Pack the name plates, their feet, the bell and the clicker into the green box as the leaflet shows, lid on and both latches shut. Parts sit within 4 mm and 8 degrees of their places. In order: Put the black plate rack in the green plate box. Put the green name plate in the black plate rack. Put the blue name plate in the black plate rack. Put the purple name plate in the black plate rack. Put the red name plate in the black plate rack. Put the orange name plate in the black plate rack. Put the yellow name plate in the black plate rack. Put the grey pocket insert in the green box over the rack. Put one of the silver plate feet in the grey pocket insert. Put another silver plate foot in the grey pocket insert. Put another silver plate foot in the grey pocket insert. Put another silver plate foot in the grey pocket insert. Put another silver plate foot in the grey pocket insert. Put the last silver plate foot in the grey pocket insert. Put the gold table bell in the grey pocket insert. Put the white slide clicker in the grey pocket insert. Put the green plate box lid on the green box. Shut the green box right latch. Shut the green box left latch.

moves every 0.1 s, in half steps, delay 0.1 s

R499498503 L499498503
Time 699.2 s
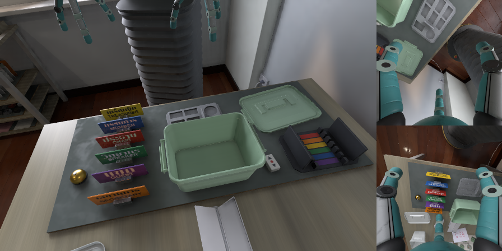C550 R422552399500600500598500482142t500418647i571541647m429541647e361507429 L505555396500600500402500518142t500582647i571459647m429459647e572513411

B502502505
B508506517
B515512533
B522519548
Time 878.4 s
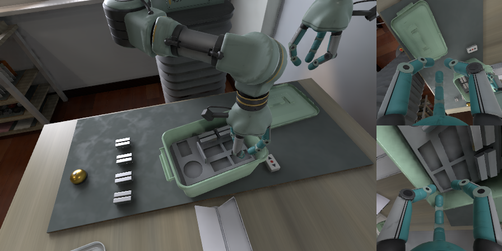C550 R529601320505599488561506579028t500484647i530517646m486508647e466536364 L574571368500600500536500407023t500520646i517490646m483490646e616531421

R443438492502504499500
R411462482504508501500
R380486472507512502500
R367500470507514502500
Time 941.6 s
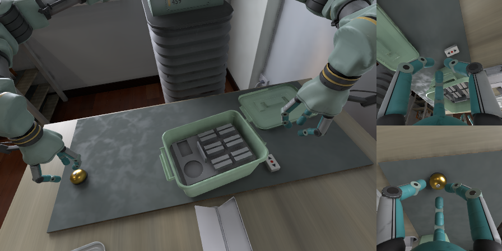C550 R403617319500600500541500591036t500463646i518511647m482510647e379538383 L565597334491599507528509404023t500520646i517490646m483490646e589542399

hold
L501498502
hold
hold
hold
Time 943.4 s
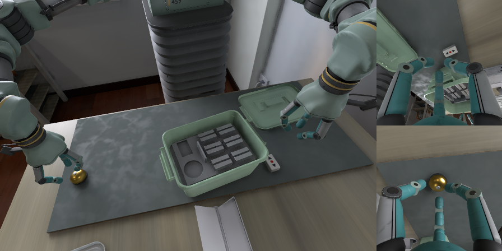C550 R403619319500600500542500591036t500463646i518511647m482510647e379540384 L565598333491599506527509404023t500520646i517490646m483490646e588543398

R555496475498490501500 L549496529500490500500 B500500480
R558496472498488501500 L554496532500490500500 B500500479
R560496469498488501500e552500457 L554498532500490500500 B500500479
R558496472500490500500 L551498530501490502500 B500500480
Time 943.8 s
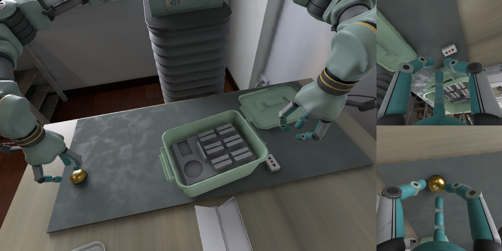C550 R402619320500600500542500591036t500463646i518511647m482510647e379540385 L564598332492599506526508404023t500520646i517490646m483490646e590544396

R551496474500492500500 L546498528501490502500 B500500482
R542494479500492500500 L541496523500492500500 B500500486
R533496486 L531496518500494500500 B500500490
L519498513
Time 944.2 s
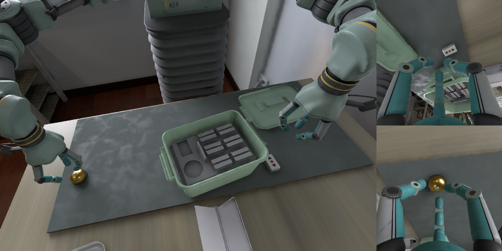C550 R402618320500600500542500591036t500463646i518511647m482510647e381540385 L564598332491599506527509404023t500520646i517490646m483490646e594545395

hold
R504496501 L504498505
R503496501
hold
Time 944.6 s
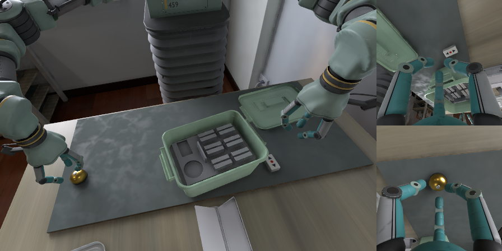C550 R404618319500600500541500591036t500463646i518511647m482510647e382540385 L565598333491599507527509404023t500520646i517490646m483490646e595546396

hold
R501500502t500506500i506503500m494503500 L499504498t500502500i502499500m498499500
R503504501t500498500i516509500m484509500 L500514492501500502500t500511500i509494500m491495500
R503510501 L499528482499500504500t500513500i511493500m489494500
R503512501 L496538474500500506500t500510500
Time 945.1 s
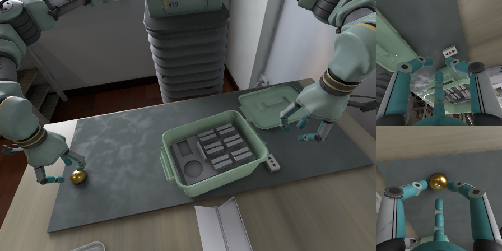C550 R404619319500600500541500591048t500464646i526515647m474515647e383540384 L565599332491599507527509404033t500525647i521488646m479488646e594546395

R501516502 L494544468500500506500
R503516501 L492546467500500506500
R503516501500498500500 L493546471
R503514503 L491544478499500504500
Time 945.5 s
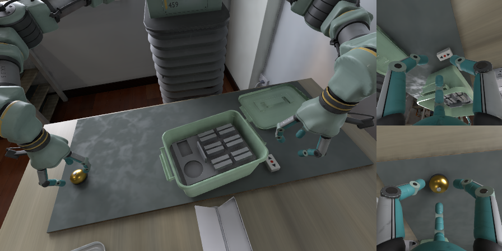C550 R404622319500600500541500591062t500461646i534519647m466519647e383542384 L564607327487599507527511404049t500532646i528484646m472484646e589549392

R503512503 L491540484499500504500
R502512506 L491538490
R501512504 L492536496
R501514504 L493536498501500502500
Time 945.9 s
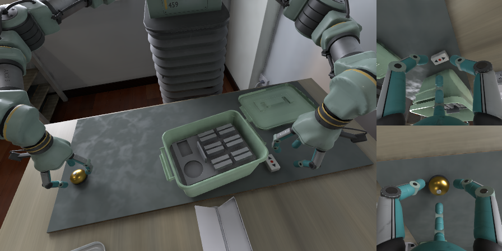C550 R404625319500600500541500591062t500461646i534520647m466519647e384544384 L563614324485599507527511404049t500532646i528484646m472484646e583552390

R503514501 L492536500
R503514501 L492536500501500502500
R503512503 L492532502
R501510504 L495526504
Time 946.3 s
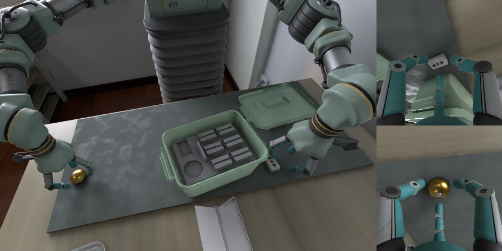C550 R404627319500600500541500591062t500461646i534520647m466519647e385545383 L561620323484598508526512404049t500532646i528484646m472484646e579555389

L497516503
hold
L499500504501500502500
hold
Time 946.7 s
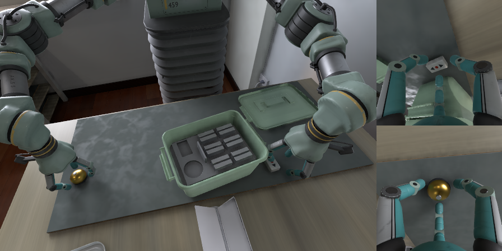C550 R404629319500600500541500591062t500461646i534520647m466519647e385546383 L561623322484598508526512404049t500532646i528484646m472484646e577557388

hold
hold
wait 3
L500496508
hold
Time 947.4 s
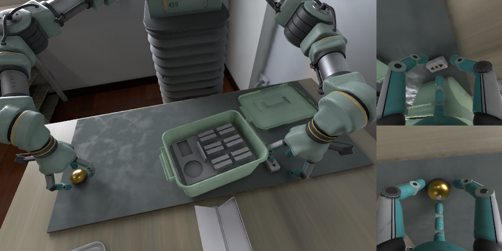C550 R404629319500600500541500591062t500461646i534520647m466519647e385546383 L561623322483598508526513404049t500532646i528484646m472484646e576556388

hold
hold
hold
Rt500508500i493496500m508496500 L497500505
Rt500501500i498499499m503499499 L495504506
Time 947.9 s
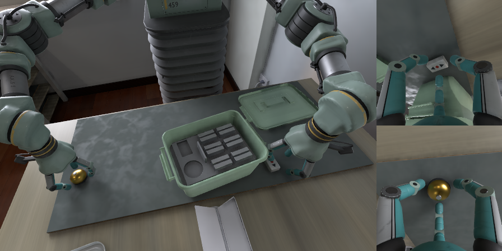C550 R404629319500600500541500591062t500461646i534520647m466519647e385546383 L561623323483598508526513404049t500532646i528484646m472484646e577557388

Rt500506499i491495498m509495498 L491508505498498501500
Rt500504500i496497500m504497500 L489510505
Rt500504501i497498501m503498501 L489510505
Rt500503501i498499501m502499501 L489510505
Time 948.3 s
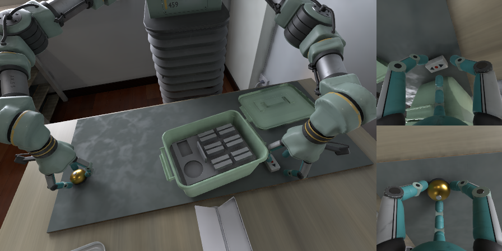C550 R404629319500600500541500591046t500468646i527515646m474515646e385546383 L559624323483598508527512405049t500532646i528484646m472484646e577558389

Rt500501500i499500500m501500500 L489508505
Rt500507498i491495497m509495497 L491508505499500498500
Rt500513495i484491493m516491493 L494508506499500496500
Rt500516494i481489491m519489491 L495508506
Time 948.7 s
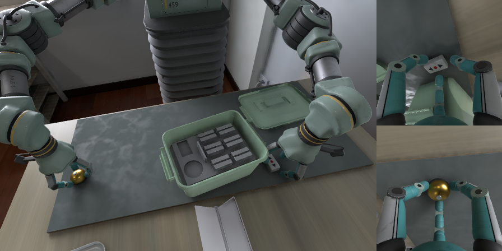C550 R404629319500600500541500591042t500469646i525515646m475514646e385546383 L558626323483598508527512405049t500532646i528484646m472484646e576559389

Ri482489492 L497508505498500494500
Rt500514495 L497508505
L498506507496502495500
Rm517490492 L498506507
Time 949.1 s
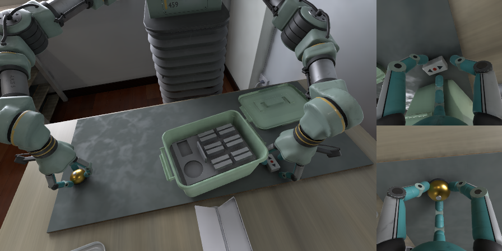C550 R404629319500600500541500591041t500470646i524514646m476514646e385546383 L557628323486599507528511404049t500532646i528484646m472484646e575560389

L500506506496500495500
L499506504499500496500
L499502504499500496500
hold
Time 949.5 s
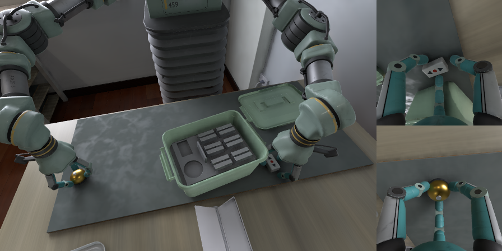C550 R404629319500600500541500591041t500470646i524514646m476514646e385546383 L557629323489599506527509404049t500532646i528484646m472484646e576561389

hold
hold
Lt500493501i496503501m505502501
hold
Lt500492501i495503501m505503501
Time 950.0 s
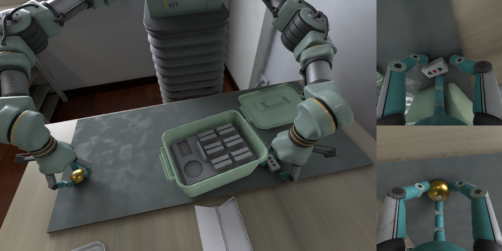C550 R404629319500600500541500591041t500470646i524514646m476514646e385546383 L557629323489599506527508404048t500531647i528484646m472484647e576561389

Lt500493499i494503499m506504499
Li495503499
hold
Li496502499m503502499
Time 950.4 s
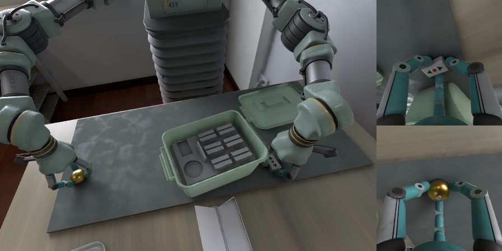C550 R404629319500600500541500591041t500470646i524514646m476514646e385546383 L557629323489599506527508404032t500522647i522487647m478488647e576561389

Lt500498500i493503499m505502499
Lt500497499m507502498
Lt500496499i493502499m508502498
Li492502498m509502498
Lt500495499i491503497m509502497
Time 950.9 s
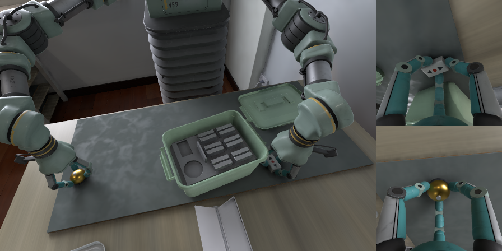C550 R404629319500600500541500591041t500470646i524514646m476514646e385546383 L557629323489599506527508404030t500521647i521488648m479488647e576561389

hold
hold
L501496504
L503492503
R501494504 L506488505
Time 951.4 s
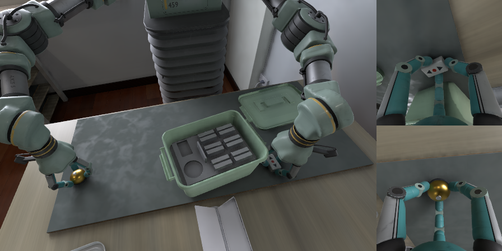C550 R404629319500600500541500591041t500470646i524514646m476514646e385546383 L557629323489599506527508404030t500520647i521488648m480488647e576561389

L510484505
R501492502i483488492m517489492 L518480505
L526476504
R503492501 L528468504
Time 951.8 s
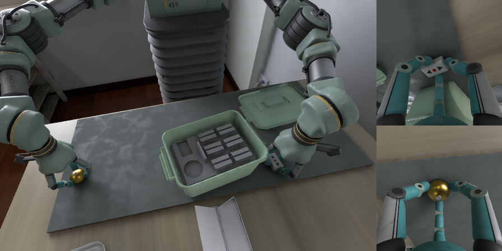C550 R404628319500600500541500591041t500470646i524514646m476514646e385546384 L558627323489599506527508404030t500520647i521488648m480488647e577560389

L525456505
R503492503 L519438507
L513420509
L507406510
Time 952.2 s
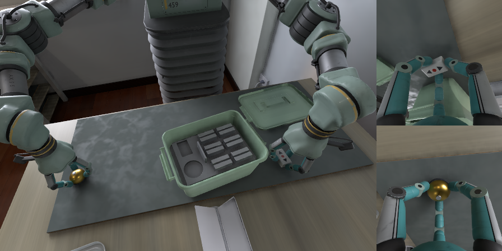C550 R404628319500600500541500591041t500470646i524514646m476514646e385546383 L562620323489599505527508404030t500520647i521488648m480488647e580557390

R499494504 L504396511
R501494504 L493390513e509448495
R501492504 L485388513
L466390513
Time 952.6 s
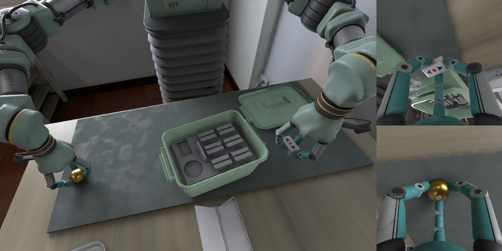C550 R404628319500600500541500591041t500470646i524514646m476514646e385546384 L562605324489599505527508404030t500520647i521488648m480488647e585549391

R503492503 L448398514
R501492504 L420424512501498502500
R501490502 L395454512499496503500
R501490502 L378478511
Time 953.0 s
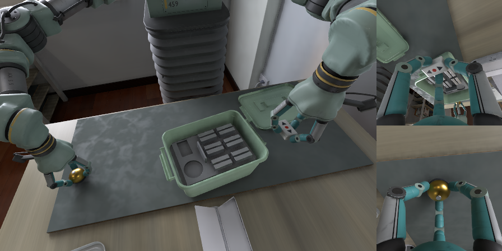C550 R404627319500600500541500591041t500470646i524514646m476514646e385545384 L553590326489599505528508404030t500520647i521488648m480488647e585541389

L372492512497496503500
R503492503 L370498513497496505500
R503492503 L371500510497496505500
R503490503 L371498510497496505500
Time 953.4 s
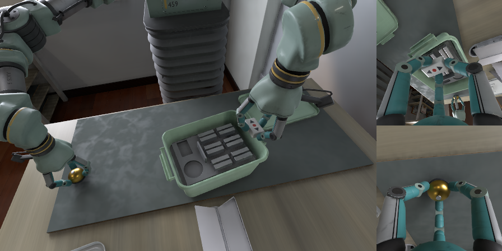C550 R404626319500600500541500591041t500470646i524514646m476514646e385545383 L533589327487599504530507405030t500520647i521488648m480488647e577541386

R503490503 L371496510497496503500e412516479
R503490503 L374496512497494503500
L376500511497494503500
R503490503 L386502510
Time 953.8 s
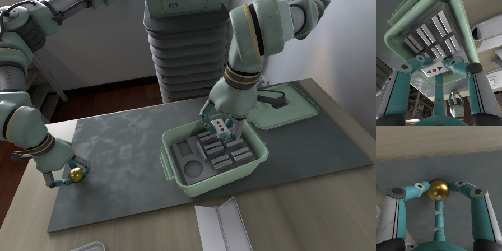C550 R404626319500600500541500591041t500470646i524514646m476514646e384544384 L512589327486599502532506405030t500520647i521488648m480488647e564543382

R503488503 L398510509497496503500
L421524508
R503490503 L445538506e452520500
R503490503 L468550506
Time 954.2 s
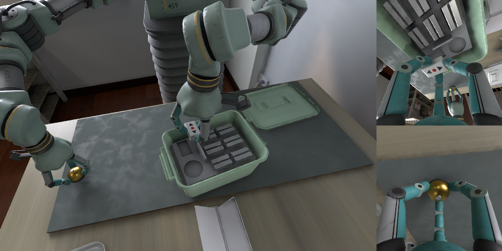C550 R404624319500600500541500591041t500470646i524514646m476514646e384544384 L496591328485599500534506406030t500520647i521488648m480488647e552545381

R503490503 L483554505
R503490503 L491548505499500503500
R503490503 L495538504
R503490503 L497530503
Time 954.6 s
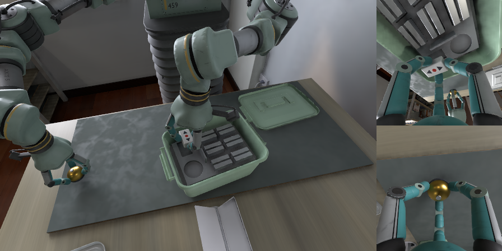C550 R405624319500600500541500591041t500470646i524514646m476514646e384543384 L493600328484599500534505406030t500520647i521488648m480488647e549549381

R503490503 L497526503
L497524503
L497520503
R501494504 L499514503
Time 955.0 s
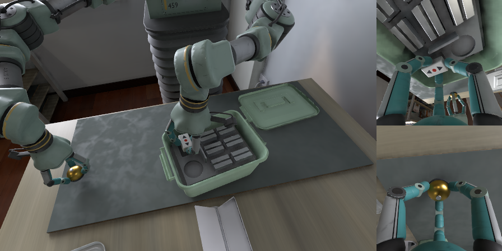C550 R405623319500600500541500591041t500470646i524514646m476514646e384543384 L492604328484599500534505406030t500520647i521488648m480488647e548552382

hold
hold
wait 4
L505496503
hold
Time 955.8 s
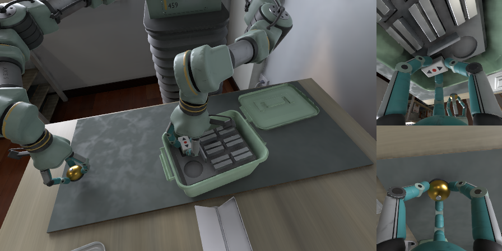C550 R405623319500600500541500591041t500470646i524514646m476514646e384543384 L492606328484599500534505406030t500520647i521488648m480488647e547554382

hold
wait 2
L501498502501500497500
L499500503
L497500505501500496500
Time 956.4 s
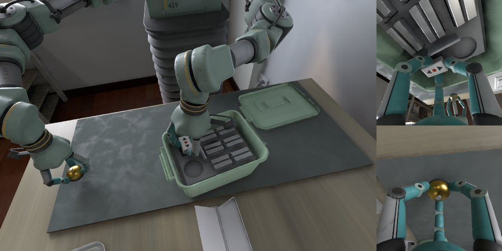C550 R405623319500600500541500591041t500470646i524514646m476514646e384543384 L492606328484599500534505406030t500520647i521488648m480488647e548554382

L497502505501500496500
L497500505
L497500503501498496500
L497500503501498496500
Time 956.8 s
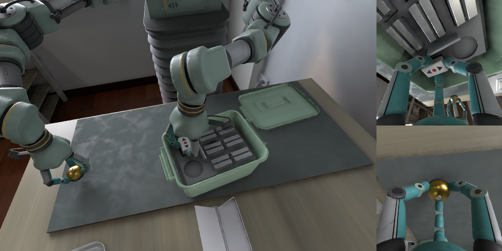C550 R405623319500600500541500591041t500470646i524514646m476514646e384543384 L492607328486599501534505406030t500520647i521488648m480488647e546553382

L497502503503498495500
hold
L499502504503500497500
Ri484488493m516489493 L499500504501500497500
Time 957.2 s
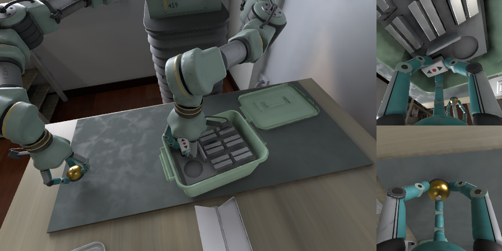C550 R405623319500600500541500591041t500470646i524514646m476514646e384543384 L491607328489599502535506407030t500520647i521488648m480488647e543552381

L499502504501500496500
L499504504
L500506506
L502506506
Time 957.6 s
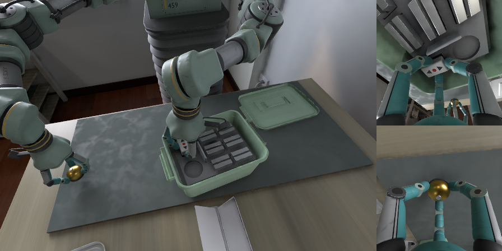C550 R405623319500600500541500591041t500470646i525513646m476513646e384543384 L490608328490600502535506407030t500520647i521488648m480488647e541552381

L504506505
hold
hold
L501498504
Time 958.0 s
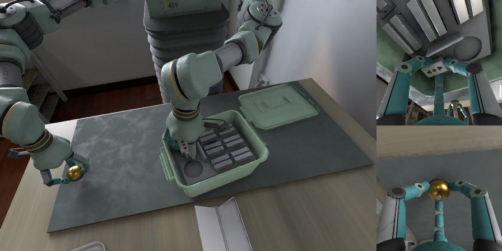C550 R405623319500600500541500591041t500470646i525513646m476513646e384543384 L490609328491600502535505407030t500520647i521488648m480488647e541553382

hold
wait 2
Lt500507499i504497500m495497500
Lt500505498i505497500
Lt500505498m496498499
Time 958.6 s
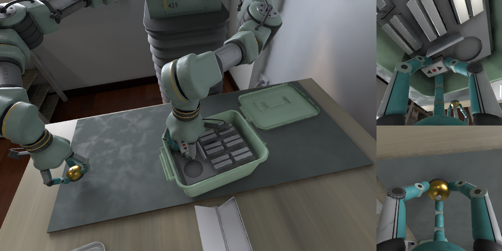C550 R405623319500600500541500591041t500470646i525513646m476513646e384543384 L490610328491600502535506407033t500523647i522487648m478487647e541553382

Lt500507500i506497500m496497499
Lt500505501m495497500
Li504499501m494497501
Lt500500501i500500501m494498502
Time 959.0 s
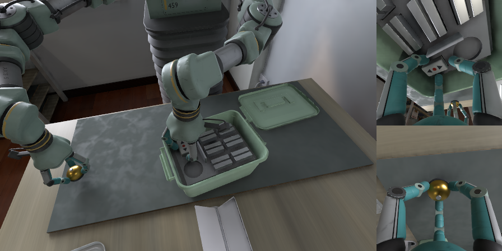C550 R405623319500600500541500591041t500470646i525513646m476513646e384543384 L491610328491600502535505407044t500530646i528484647m475484646e541553382

Li496503501m495500502
Lm497501502
Li496503501m498503501
Li495503500m500503501
R503496501 Lm501504500
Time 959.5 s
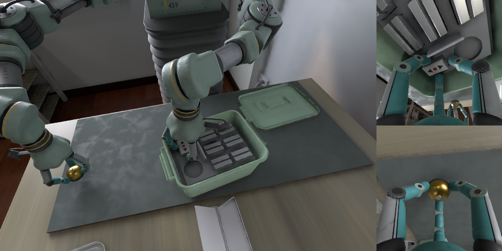C550 R405623319500600500541500591041t500470646i525513646m476513646e384543384 L491609328491600503535506407042t500529647i524487649m474485648e541552382

Li497501499m501503499
Li500498498m501501498
L501496504i503496499m500498498
Rm515488493 L501490502i503496499m499495499
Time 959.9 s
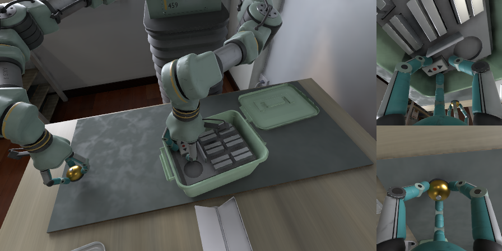C550 R405623319500600500541500591041t500470646i525513646m476513646e384543384 L490610328491600502535506407038t500529647i522488647m476488647e541553382

L501480504i503498500m497492500
L501472504i501500501m495492501
L503466503i501501501m494495502
L505458503i500501501m496501502
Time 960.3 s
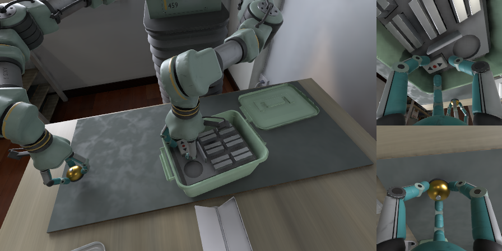C550 R405623319500600500541500591041t500470646i524513646m476513646e384543384 L490607328491600502535506407044t500529647i525485647m474480646e541551381

R503492503 L507446502m499507501
R505482503 L508434504i500500499m502506500
R511464503 L513426507t500499500i501500499m503503499
R515444502 L519424509
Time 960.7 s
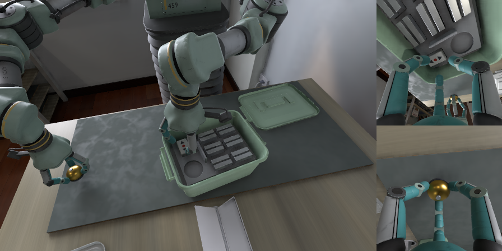C550 R405622319500600500541500591041t500470646i524513646m476513646e384542384 L491599328491600502535505407044t500529647i525486648m472485648e542547381

R521424500 L538432513
R527408500 L562450518500502500500
R531398499 L587470523499502498500
R537394497 L603486527
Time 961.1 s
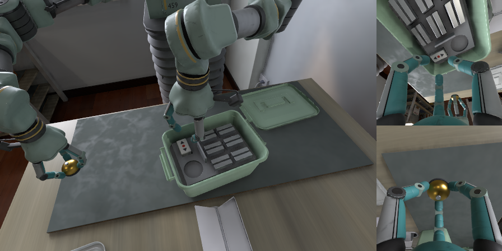C550 R408610318500600500541500591041t500470646i524513646m476513646e384537384 L497589329491600502535505406043t500528647i526485647m474485647e548541380

R545398497 L609494529499502496500e598510514
R560406498 L610496531
R582424500 L608496531499502496500
R600444498 L608498531501502496500
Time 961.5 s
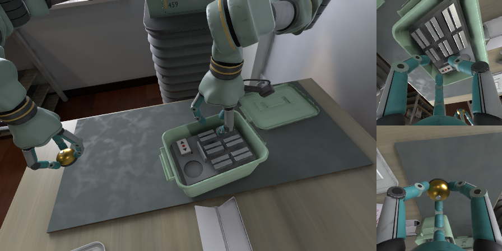C550 R415595318500600500541500591041t500470646i524513646m476513646e386528382 L514588334493600501534504406043t500528647i526485647m474485647e565541382

R615464498498500501500 L608498530501504496500
R621478498 L609498529
R623488500 L609496529499502496500
R625492499 L608496531499502496500
